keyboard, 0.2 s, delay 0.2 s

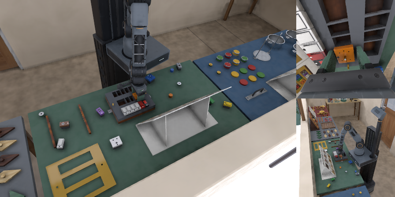R -3 859 718, 0 100 0, -47 0 88, 57. Base. Camera 919, 5 78 63, 100 -6 0

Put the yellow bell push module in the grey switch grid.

> d4 r19 z7
